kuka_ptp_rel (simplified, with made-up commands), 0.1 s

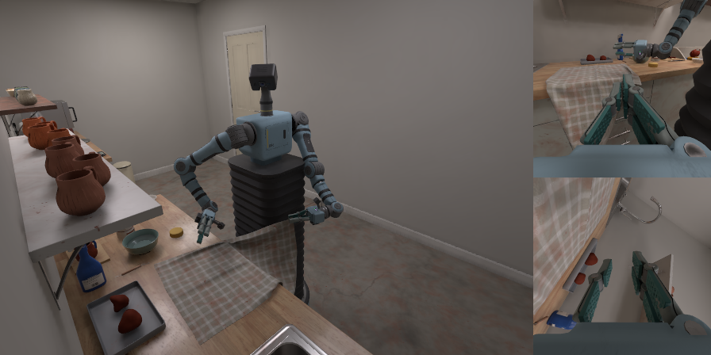R joints -59 41 106 91 67 24, 187 -524 1025, 77 -63 1, 30 38 88, 32. L joints 34 -15 25 73 -96 60, 322 -136 990, -38 -93 0, -93 38 0, 2. Torso joints 481. Camera 1102 -954 1678, -70 60 -39, 67 74 -4

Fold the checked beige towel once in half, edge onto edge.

R: PTP_REL {A1 0.27, A2 0.16, A3 0.82, A4 -1.51, A5 -1.86, A6 -2.61}
R: GRIP(36.4)
L: GRIP(0.2)
